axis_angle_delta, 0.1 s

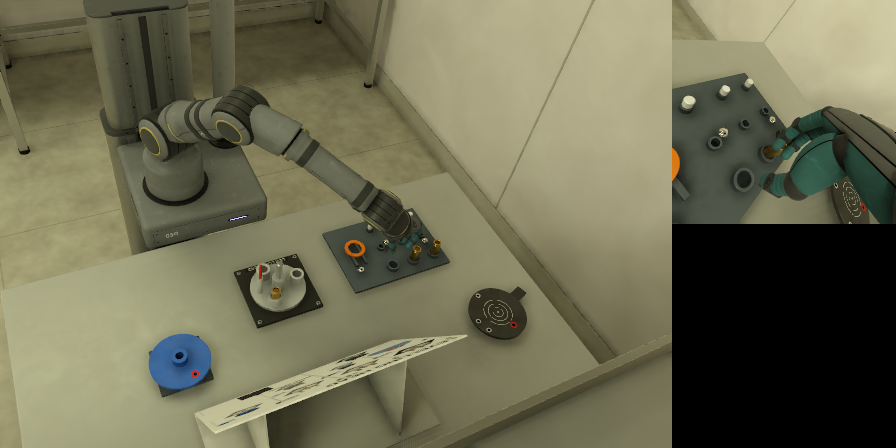R 427 400 84, -1 0 -100, -19 98 0, 26, tips 13 20 105, 20 59 105, 5 59 105. Base. Camera 1074 -185 1085, -56 36 -75, 42 90 12

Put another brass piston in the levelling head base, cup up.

position: -0.2 4.0 -0.5; rotation: 0.31 -0.54 -0.79 0.7; gripper: 2.6; thumb: 0.0 0.0 0.0; index: 0.0 0.1 0.0; middle: 0.0 0.0 0.0
base: 0.0 0.0 0.0
